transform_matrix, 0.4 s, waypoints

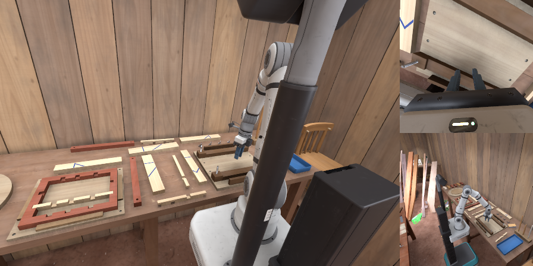R 412 -140 102, 0 9 -100, 51 -85 -7, 28. Base. Camera -291 395 626, 83 -35 -43, -35 -93 9
matrix: 0.858 0.514 0.000 0.412 0.512 -0.855 0.087 -0.140 0.045 -0.075 -0.996 0.102; gripper: 0.028
base: 0.000 0.000 0.000

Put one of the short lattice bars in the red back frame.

matrix: 0.951 0.308 -0.001 0.422 0.308 -0.951 0.037 -0.291 0.011 -0.036 -0.999 0.097
